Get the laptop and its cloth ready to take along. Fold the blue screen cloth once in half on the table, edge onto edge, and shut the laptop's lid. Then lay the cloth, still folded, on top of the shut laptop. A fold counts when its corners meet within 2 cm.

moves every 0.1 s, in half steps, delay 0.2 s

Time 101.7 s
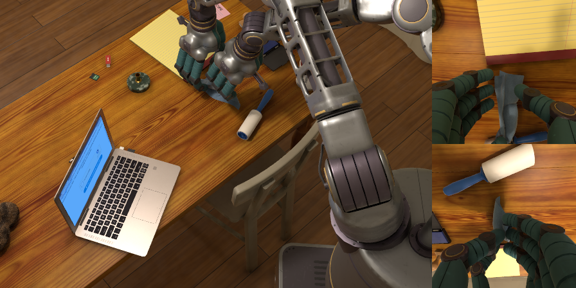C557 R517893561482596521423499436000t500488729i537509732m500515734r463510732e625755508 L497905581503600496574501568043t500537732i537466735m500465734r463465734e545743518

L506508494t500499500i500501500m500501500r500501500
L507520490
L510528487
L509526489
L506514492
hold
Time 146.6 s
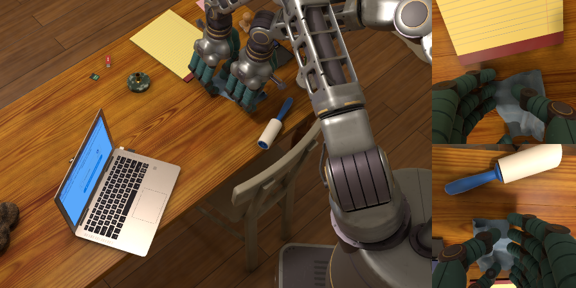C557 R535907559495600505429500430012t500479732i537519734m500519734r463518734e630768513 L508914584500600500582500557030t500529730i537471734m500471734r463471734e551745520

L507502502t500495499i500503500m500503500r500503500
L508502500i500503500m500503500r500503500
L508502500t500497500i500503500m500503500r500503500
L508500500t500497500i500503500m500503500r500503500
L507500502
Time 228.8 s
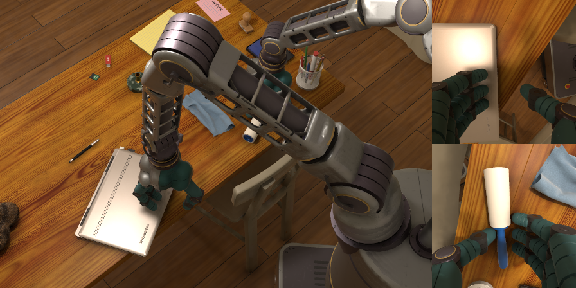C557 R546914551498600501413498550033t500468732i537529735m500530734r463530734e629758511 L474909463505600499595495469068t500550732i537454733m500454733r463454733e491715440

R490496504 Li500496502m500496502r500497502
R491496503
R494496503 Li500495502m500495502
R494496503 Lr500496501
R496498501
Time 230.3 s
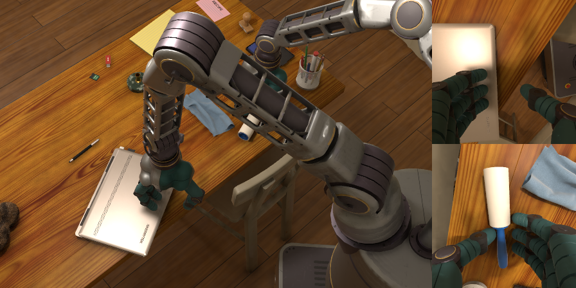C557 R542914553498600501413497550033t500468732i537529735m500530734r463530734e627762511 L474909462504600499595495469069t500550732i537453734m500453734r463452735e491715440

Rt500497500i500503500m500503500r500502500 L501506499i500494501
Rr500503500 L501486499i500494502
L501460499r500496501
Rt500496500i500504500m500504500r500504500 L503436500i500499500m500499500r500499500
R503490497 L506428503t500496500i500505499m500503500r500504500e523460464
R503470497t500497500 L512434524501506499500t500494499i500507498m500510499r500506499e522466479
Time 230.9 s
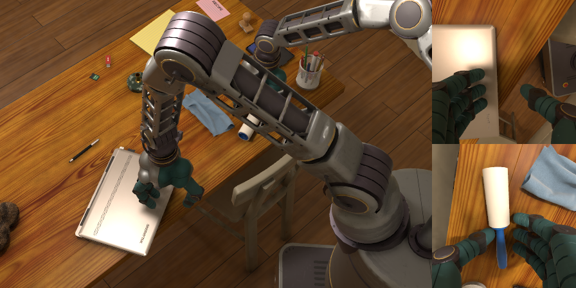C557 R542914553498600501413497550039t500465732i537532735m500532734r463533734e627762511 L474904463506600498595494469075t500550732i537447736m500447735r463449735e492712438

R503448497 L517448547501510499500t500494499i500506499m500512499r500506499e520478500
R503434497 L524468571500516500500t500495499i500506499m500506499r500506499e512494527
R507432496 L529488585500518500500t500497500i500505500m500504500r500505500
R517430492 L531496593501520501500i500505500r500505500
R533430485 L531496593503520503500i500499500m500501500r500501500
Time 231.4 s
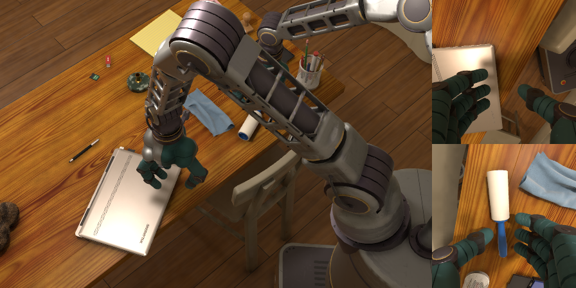C557 R543904553497600502413496550045t500462732i537535735m500535734r463535734e629755510 L478892474505600498592494461058t500544732i537455734m500458734r463456734e500703436

R559432474 L532494591503520503500t500495499i500501500m500503500r500502500
R579434466 L532494591503520503500t500499500m500501500r500501500
R591434462 L532496591503520503500t500501500i500503500
R593434461e572434492 L532498591503520503500
R593434464e574440490 L531496590504518504500
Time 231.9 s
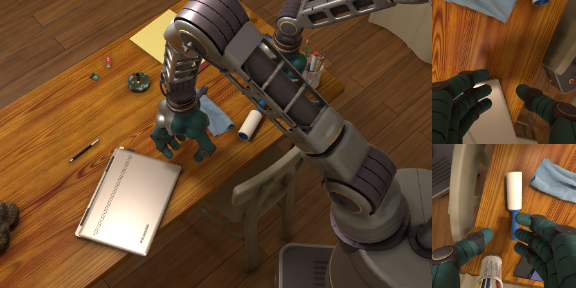C557 R555887548496600503413495550045t500462732i537535735m500536734r463535734e640736508 L485892498504600498584496445052t500541731i537458734m500460734r463460734e502706449

R593436464e571444485 L531496590504518504500e502524545
R591436462e570446480 L531496590506520503500
R590436461e568450476 L531498590506520503500
R590436464e568452473 L529498585504518504500
R590436464e570454469 L534502581504518504500
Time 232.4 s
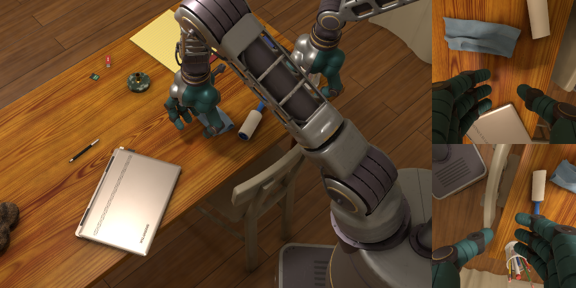C557 R579870539496600504413494550045t500462732i537535735m500536734r463535734e662715501 L493892522501600499573498431054t500543731i537460734m500460734r463460734e503711461

R588438465e569458467 L535508566504512502500
R581442466 L536514552
R563454473 L533516537
R544468480 L531516529
R523484489496502496500 L519510515
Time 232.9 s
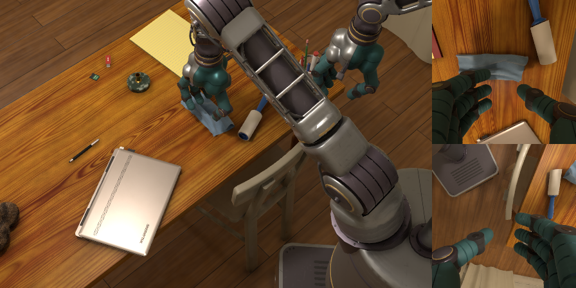C557 R600855530496600504413494549045t500462732i537535735m500536734r463535734e682699489 L501895540500600499565499424054t500543731i537460734m500460734r463460734e505718473

L507500504
hold
hold
R503496497 L504518496t500498500i500502500m500502500r500502500
L507540493t500499500i500501500m500501500r500501500
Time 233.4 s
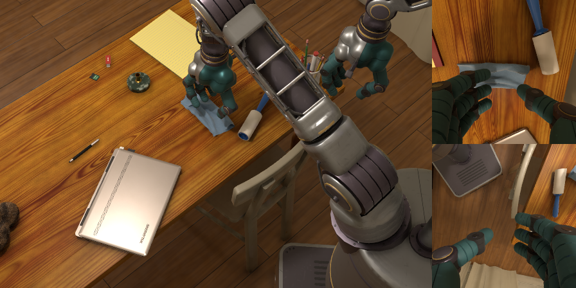C557 R604852529497600502414497550045t500462732i537535735m500536734r463535734e687696486 L504897544500600500565500424054t500543731i537460734m500460734r463460734e507720477

L507554490t500495499i500502500m500503500r500503500
L504548493t500500501i500499500m500501500r500501500
L504536493t500496500i500502500m500502500r500502500
L503526494t500500501i500501500m500499500r500500501
L503522497r500500501
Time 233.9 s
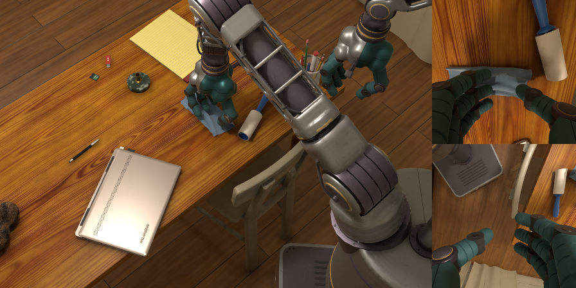C557 R604852529498600502414497550045t500462732i537535735m500536734r463535734e686696486 L505908542500600500565500424050t500541732i537461734m500463734r463462734e506726482

L502520496t500499500i500502500m500502500r500502500
L503512497t500497499i500501500m500501500
L506508494t500494499i500502500m500503500r500504499
L504506493t500490497i500504499m500505499r500505498
L504504493t500489497i500505499m500506499r500506498
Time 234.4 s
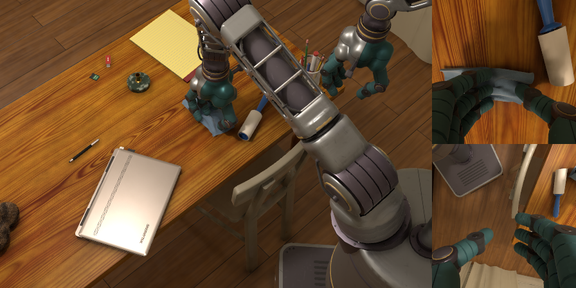C557 R605852528498600502414497550045t500462732i537535735m500536734r463535734e686696486 L505913542500600501565500424046t500538731i537463734m500464734r463464735e506730485

L506504494t500490498i500505499m500505499r500505499
L507502493i500504500m500504500r500504500
L509500492t500495500i500504500m500504500r500504500
L506500492t500496500i500504500m500504500r500504500
L506500492t500496500i500504500m500504500r500504500
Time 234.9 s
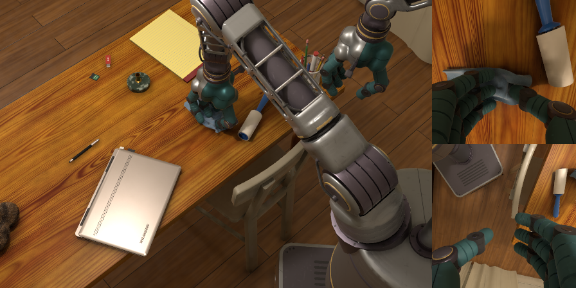C557 R605852528498600502414497550045t500462732i537535735m500536734r463535734e686696486 L506914541500600501565501424027t500526729i537469733m500470733r463471733e507729485

L506500492t500496499i500504500m500504500r500504500
L506500492t500496499i500504500m500504500r500504500
L506500492i500504500
L506500492t500497500m500503500r500503500
L507500493t500497500i500502500
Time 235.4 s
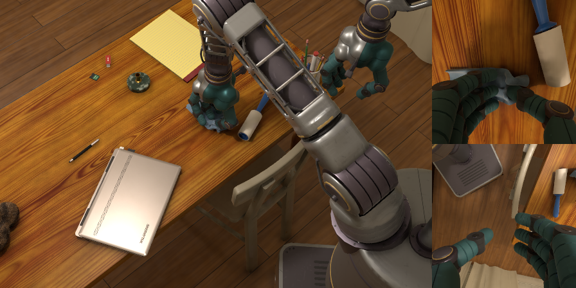C557 R605852528498600502414497550045t500462732i537535735m500536734r463535734e686696486 L507914540500600501565501424016t500520728i537475733m500476732r463477733e508728485

L507500493t500497500i500502500m500502500r500502500
L506500492t500497500i500502500m500502500r500502500
L506500492i500503500m500503500r500503500
L506500492t500498500
L507500493t500498500i500502500m500503501r500502500
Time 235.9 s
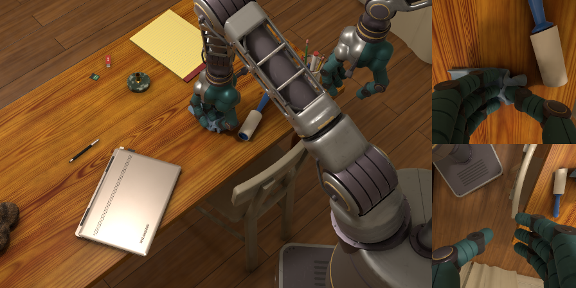C557 R605852528498600502414497550045t500462732i537535735m500536734r463535734e686696486 L508914539500600501565501424009t500516728i537479732m500480732r463480732e508728486

L507500493t500498500i500502500r500502500
L506500492t500498500i500502500m500502500r500502500
L504500493t500498500i500502500m500502500r500502500
Lt500498500i500502500m500502500r500502500
Li500502500r500502500
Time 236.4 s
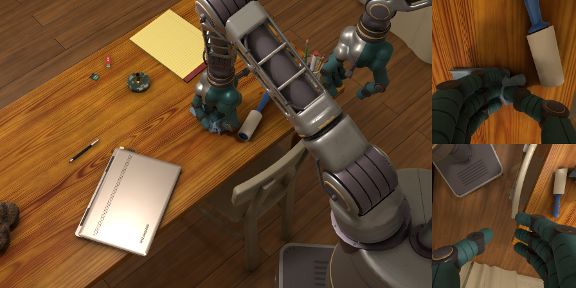C557 R605852528498600502414497550045t500462732i537535735m500536734r463535734e686696486 L509914538500600501565501424002t500514728i537482732m500483732r463483732e509727486

L504498496t500498499i500502500m500502500r500502500
Lt500497499
Lm500503500
L502496496i500501500r500501500
hold
L503494497i500501500r500501500
Li500501500r500501500
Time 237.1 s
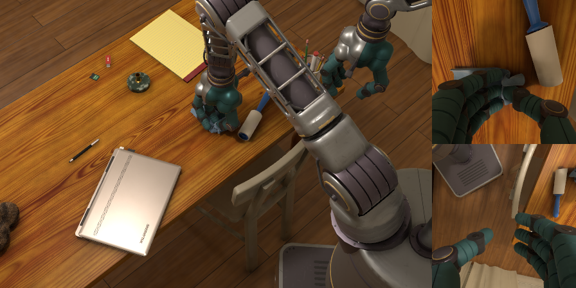C557 R605852529498600502414497550045t500462732i537535735m500536734r463535734e686696486 L509914537500600501565501424000t500512728i537485732m500484733r463486732e509727486

L501492499t500497499
L501490499m500503499
L501488499i500501500r500501500
L501486499m500504499e493502496
L501484499e494500494
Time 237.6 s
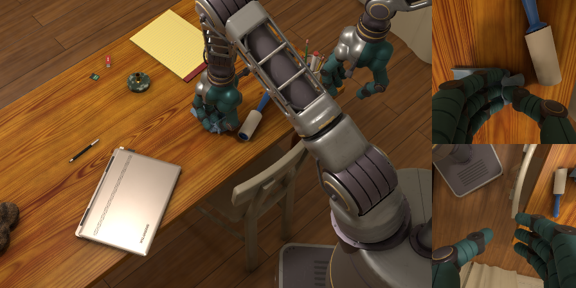C557 R605852529498600502414497550045t500462732i537535735m500536734r463535734e686696486 L509913537500600501565501424000t500512728i537486732m500484733r463487732e509726485

L501482499t500497499e497498494
L503480497e497498494
L499474501t500496499e496494490
L494468506e495492489
L493464507i500501500r500501500e495492486
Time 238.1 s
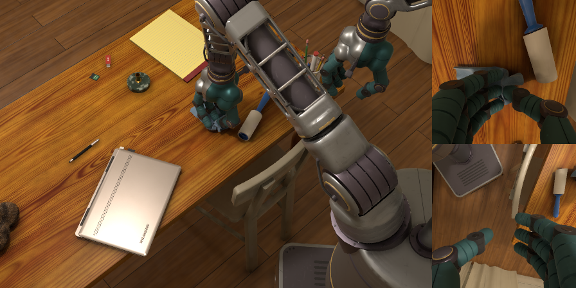C557 R605852529498600502414497550045t500462732i537535735m500536734r463535734e686696486 L509909537500600501565501424000t500512728i537486732m500484733r463488732e509724483

L491464505m500505499e495492486
L493466507t500496499e495494486
L493466507e495494489
L497478503i500501500r500501500e496500496
Lt500495498m500506498e496504501
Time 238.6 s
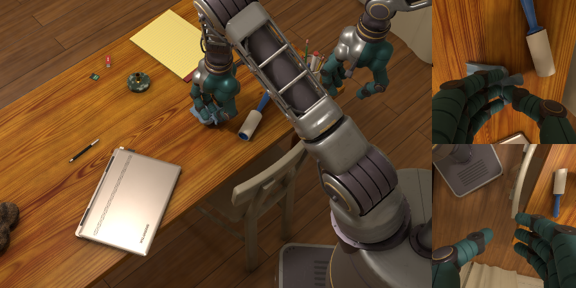C557 R605852528498600502414497550045t500462732i537535735m500536734r463535734e686696486 L507901540500600501565501424000t500512729i537487732m500484734r463489732e508720479

hold
Li500501500r500501500
hold
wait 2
L497476500500506500500t500495498
L490454501500510500500
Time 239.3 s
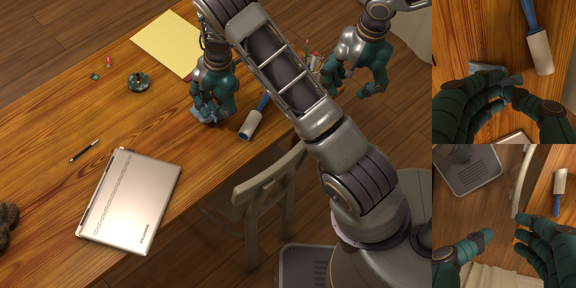C557 R605852528498600502414497550045t500462732i537535735m500536734r463535734e686696486 L507899540500600501565501424000t500512729i537488732m500484734r463490732e508719477

L486440503500512500500
L489442503500514500500
L487446504500514500500
R501498499 L487446504500514500500
L484446501500514500500
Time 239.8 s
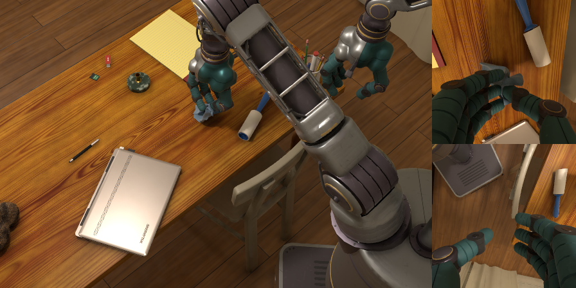C557 R605852528498600502414497550045t500462732i537535735m500536734r463535734e686696486 L504889541500600501559501419000t500511729i537488732m500484734r463490732e508714472

L482446495499514499500
L476450490499516499500e489490469
L472454482499518499500e488492467
L460462469499522501500e487492466
L451472458500524500500
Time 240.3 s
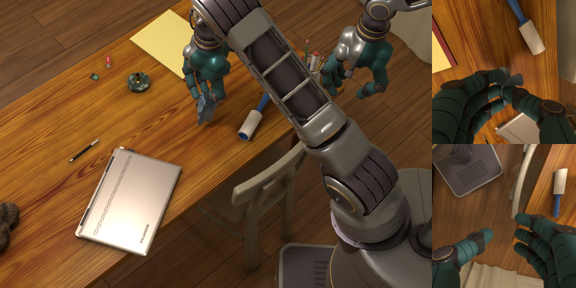C557 R605852529498600501414497550045t500462732i537535735m500536734r463535734e686696486 L499876541500600501547501412000t500511729i537488732m500484734r463490732e508708463

L447484448500526500500
L447494442499524499500
L447498442499522499500
L447498442500522500500
L447498442499522501500
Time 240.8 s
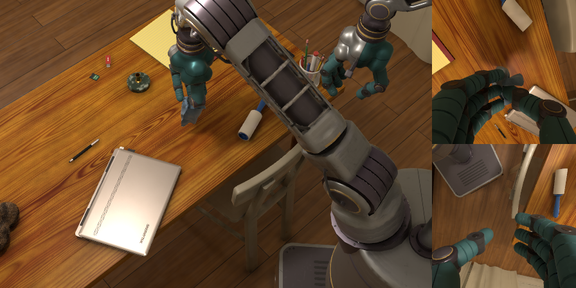C557 R605852528498600501414497550045t500462732i537535735m500536734r463535734e686696486 L487871530500600501526501403000t500511729i537488732m500484734r463490732e505704452

L449498441499522501500
L447498442499522501500
L446500441499522501500
L447498442499522501500
L447500442499522501500
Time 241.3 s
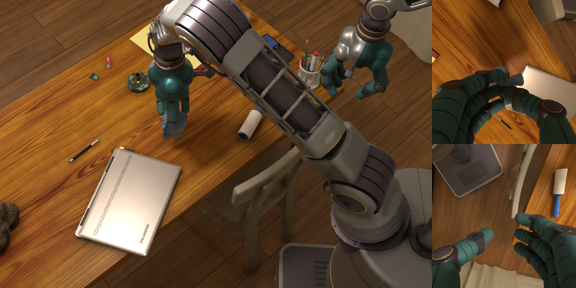C557 R605852529498600501414497550045t500462732i537535735m500536734r463535734e686696486 L473871516500600501505501400000t500511729i537488732m500484734r463490732e502704443

L447498442499522501500e480512464
L448500439500522500500e478514463
L448500439500522500500
L449498444500522500500
L457498452499518501500
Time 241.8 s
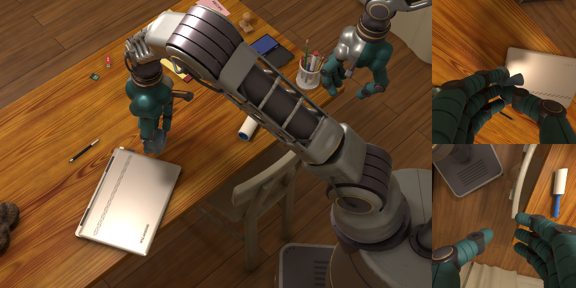C557 R605852528498600501414497550045t500462732i537535735m500536734r463535734e687696486 L458872501500600501484501401000t500511729i537488732m500484734r463490732e498705433

L468498464500514503500
L485498478
hold
L501494499499500501500
hold
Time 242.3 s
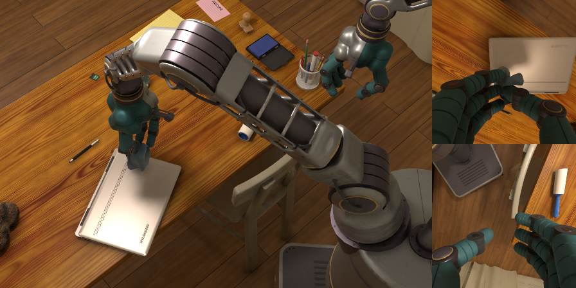C557 R604852528498600502414497550045t500462732i537535735m500536734r463535734e687696486 L448873490500600501469501405000t500511729i537489732m500484734r463490732e495706427

hold
L503496497
L503496497
hold
hold
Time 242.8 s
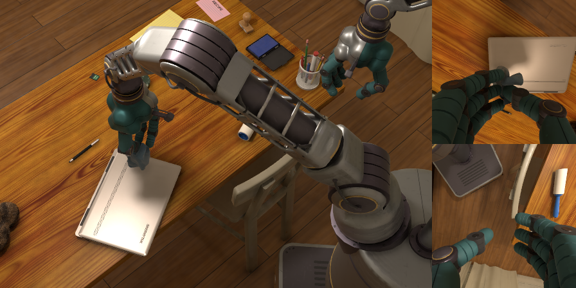C557 R604852529498600502414497550045t500462732i537535735m500536734r463535734e687696486 L448873490500600500469500405000t500511729i537489732m500484734r463490732e496706427

hold
hold
hold
L503496497501500499500
hold
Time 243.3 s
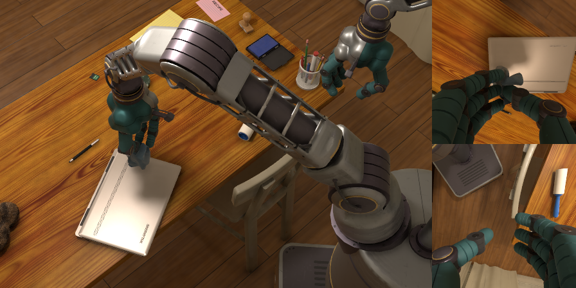C557 R605852529498600502414497550045t500462732i537535735m500536734r463535734e687696486 L448873490500600500469500405000t500511729i537489732m500484734r463490732e496706428

hold
hold
L501496499
hold
hold
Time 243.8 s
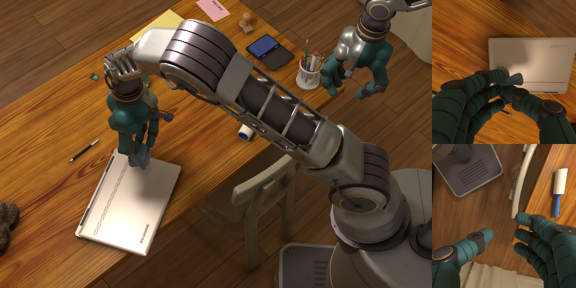C557 R605852529498600502414497550045t500462732i537535735m500536734r463535734e687696486 L448873490501600501469501405000t500511729i537489732m500484734r463490732e495706427

hold
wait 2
L499514493
L499530487
L498542483
L498538483499500501500
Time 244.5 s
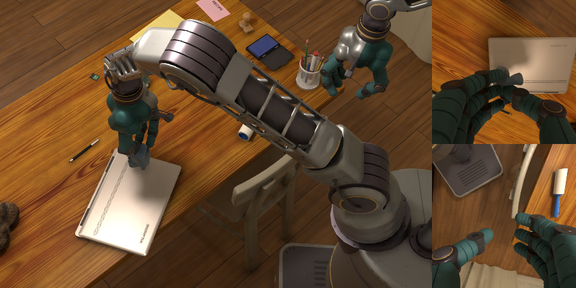C557 R605852528498600502414497550045t500462732i537535735m500536734r463535734e687696486 L448874490500600501469501405000t500511729i537489732m500484734r463490732e495706427

L496534479497500503500
L495532474496500504500
L494530470494502503500
L492528469493500504500
L492526469493500504500
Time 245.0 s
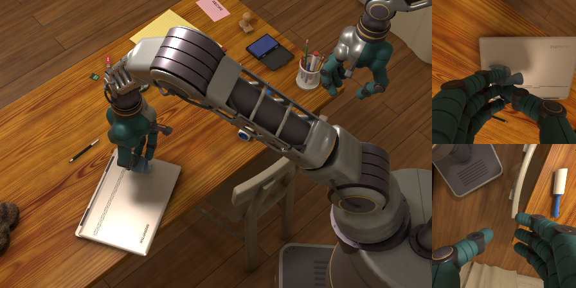C557 R605852529498600502414497550045t500462732i537535735m500536734r463535734e687696486 L447885485500600499469499405000t500511729i537489732m500484734r463490732e490712429

L494526467493500504500
L492526466493500504500e484522507
L492526466493500504500
L491524467494500503500
L491522470494500503500
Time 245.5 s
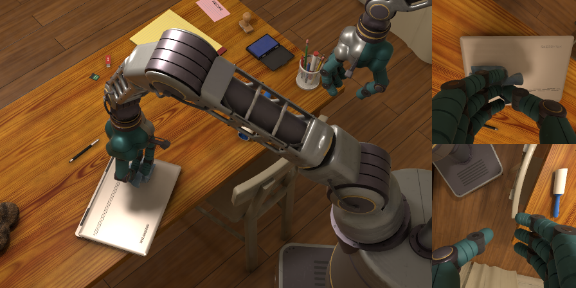C557 R605852529498600502414497550045t500462732i537535735m500536734r463535734e687696486 L444893477498600492469492405000t500511729i537489732m500484734r463490732e487717431

L492520469494500503500
L492522469494500503500
L492520469494500503500
L492520469494500503500
L494518470
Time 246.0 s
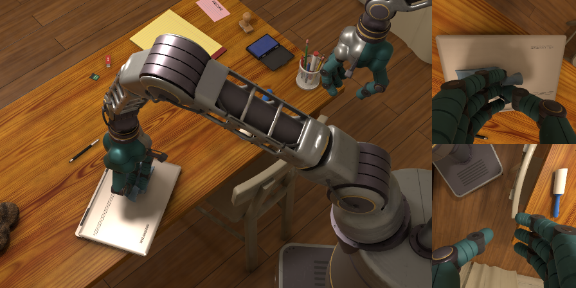C557 R605852529498600502414497550045t500462732i537535735m500536734r463535734e687696486 L441900469496599487469487406000t500511729i537489732m500484734r463490732e485721433

L495518472
L495516474503500500500
L496514479506500500500
L497506486
hold
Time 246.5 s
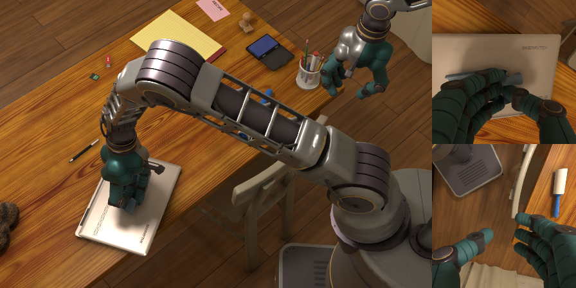C557 R605852529498600502414497550045t500462732i537535735m500536734r463535734e687696486 L439906462496599485470485406000t500511729i537489732m500484734r463490732e482725432

hold
hold
L502500496509500497500t500493497i500502500m500508498r500502500
L500504494519500493500t500488495i500504499m500510497r500504499
L500506489521500493500m500511496
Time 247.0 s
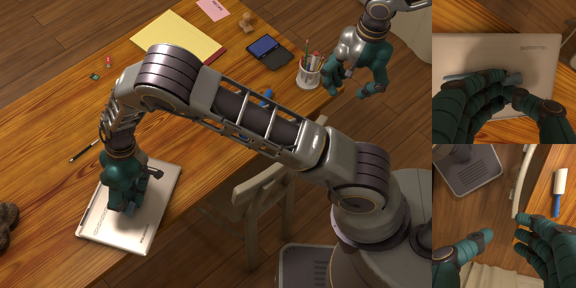C557 R605852529498600502414497550045t500462732i537535735m500536734r463535734e687696486 L439908461496599487470486406000t500511729i537489732m500484734r463490732e482725431

R502496496500500500500 L500504494520500495500t500488495i500503499m500511496r500503499
L501504499513500496500t500493497i500500501m500509497r500499500
Lt500503501i500494502m500503499r500493502
L501502499t500509503i500491503m500499500r500489503
R503496500 L500502494t500510503i500492502
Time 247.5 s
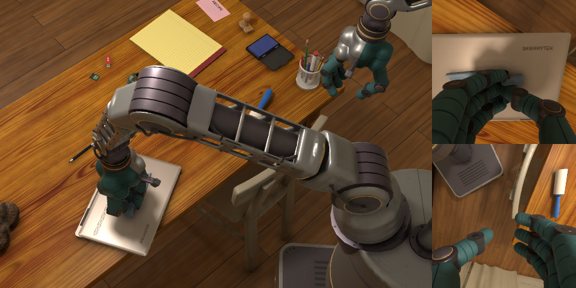C557 R605852528498600501414497550045t500462732i537535735m500536734r463535734e687696487 L438909461500600500469500405000t500510729i537492731m500483734r463494731e479726418

L500502492t500512503i500493502m500495501r500492502
R503496497 L502502490t500511502m500496501
L502502490t500514502i500494500m500493501r500491501
L500502492t500511502i500497500m500495501r500493501
L500504492t500513502i500495500m500492501r500490501
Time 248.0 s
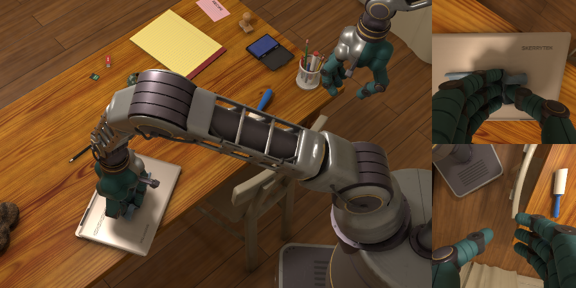C557 R605852528498600501414497550045t500462732i537535735m500536734r463535734e687696487 L438909460500600501469501405011t500520731i537482735m500481734r463482734e479727417

L500504492i500496500m500493500r500492500
L500504492t500512501i500494500m500491500r500491500
L500504492t500510501i500495500m500492500r500493500
L500504492t500510501i500495500m500493500r500493500
L502504490t500510501i500495500m500493500r500493500
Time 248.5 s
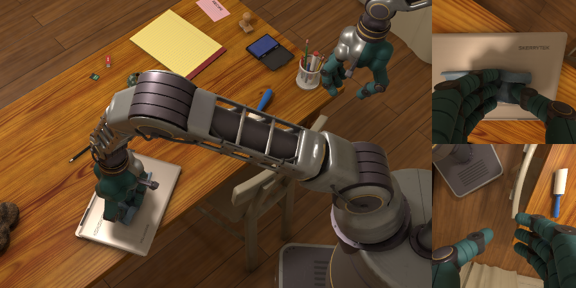C557 R605852528498600501414497550045t500462732i537535735m500536734r463535734e687696487 L437908458500600501469501405032t500532732i537475735m500471735r463471734e479727416

L502504490i500496500
L502504490t500510501i500495500m500494500r500494500
L502504490t500508501r500495501
L500504492t500508501i500501500m500495500r500494501
L500502492t500500501i500496500m500500501r500500501
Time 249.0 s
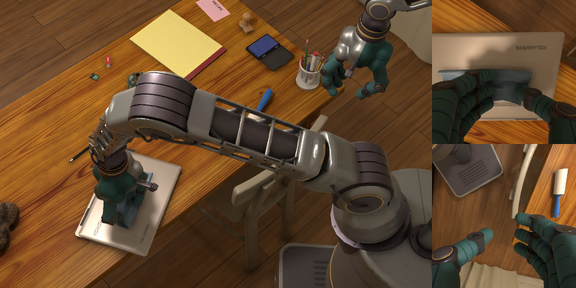C557 R605852528498600501414497550045t500462732i537535735m500536734r463535734e687696487 L437909457500600501469501405048t500540731i537468735m500463734r463463734e479727415

L500504492t500500501i500501500m500500501r500499500
L502504490i500498500
Li500497500
L503504494i500495500
Lt500503501
